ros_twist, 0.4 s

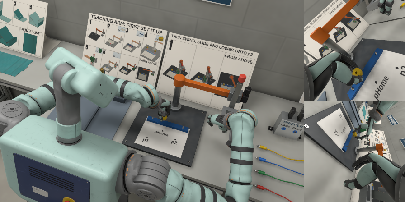R 477 -399 928, 40 -17 -90, 38 92 0, 43, tips 13 11 104, 17 67 106, 4 67 105. L 485 -171 888, -4 -10 -99, -96 29 1, 20, tips 13 -21 105, 18 -54 105, 3 -54 105. Base. Camera -292 -337 1753, 69 20 -70, 34 -94 6

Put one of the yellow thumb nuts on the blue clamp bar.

right_twist: {linear: {x: 0.000, y: -0.001, z: 0.000}, angular: {x: 0.00, y: 0.00, z: 0.00}}
right_gripper: {position: 0.043}
right_thumb: {thumb_x: 0.000, thumb_y: 0.000, thumb_z: 0.000}
right_index: {index_x: 0.000, index_y: 0.000, index_z: 0.000}
right_middle: {middle_x: 0.000, middle_y: 0.000, middle_z: 0.000}
left_twist: {linear: {x: 0.013, y: -0.192, z: -0.024}, angular: {x: 0.01, y: -0.01, z: 0.04}}
left_gripper: {position: 0.005}
left_thumb: {thumb_x: 0.002, thumb_y: 0.001, thumb_z: -0.002}
left_index: {index_x: 0.000, index_y: 0.000, index_z: 0.000}
left_middle: {middle_x: 0.000, middle_y: 0.000, middle_z: 0.000}
cmd_vel: {linear: {x: 0.000, y: 0.000}, angular: {z: 0.000}}
